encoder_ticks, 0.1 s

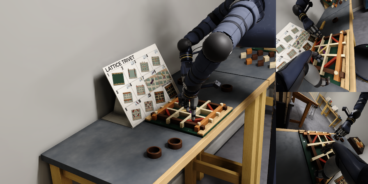R joints 46 39 -84 107 84 -52 -57, 325 -36 83, -2 6 -100, -38 92 7, 68, tips 15 6 125, 23 89 125, 6 88 125, -10 40 66, -21 39 59. L joints 64 79 -121 124 66 -12 -23, 281 234 83, 1 -4 -100, -35 94 -4, 67, tips 15 -6 125, 24 -88 126, 6 -88 126, -10 -40 66, -22 -39 60. Torso joints 885. Base. Camera -2 1783 866, 29 -87 -39, -95 -29 -6
2570,2493,1094,3269,3007,1457,1402,68,15,6,125,23,89,125,6,88,125,-10,40,66,-21,39,59,2780,2942,675,3461,2795,1911,1782,67,15,-6,125,24,-88,126,6,-88,126,-10,-40,66,-22,-39,60,885,0,0,2048

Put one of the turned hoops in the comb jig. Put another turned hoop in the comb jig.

2544,2563,1093,3331,2987,1480,1417,73,15,3,124,23,91,125,6,90,125,-10,40,66,-21,39,59,2865,2958,608,3421,3140,1892,1422,73,15,-3,124,24,-91,125,6,-91,125,-10,-40,67,-21,-39,60,885,0,0,2048
